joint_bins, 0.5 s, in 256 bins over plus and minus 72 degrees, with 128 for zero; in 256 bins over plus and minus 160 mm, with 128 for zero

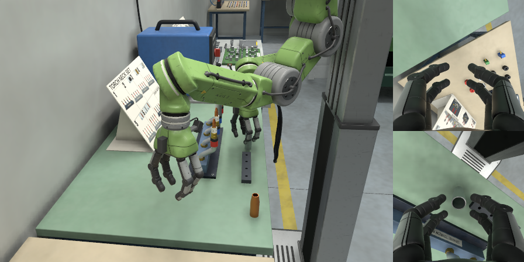R joints -49 -38 26 105 142 114 66, 214 -44 58, 0 0 -100, -57 82 0, 45, tips 19 -31 146, 18 31 147, -18 31 147, -18 -31 147. L joints 44 -16 58 71 127 137 53, 370 485 201, 4 7 -100, -86 50 0, 34, tips 18 25 147, 18 -25 146, -18 -25 146, -18 25 146. Torso joints 847. Base. Camera 230 1089 652, 13 -88 -45, -99 -13 -3

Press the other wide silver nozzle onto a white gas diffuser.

128 129 126 126 130 125 130 92 128 128 128 128 128 128 128 128 128 128 128 128 128 128 128 128 128 128 128 69 128 128 128 128 128 128 128 128 128 128 128 128 128 128 128 128
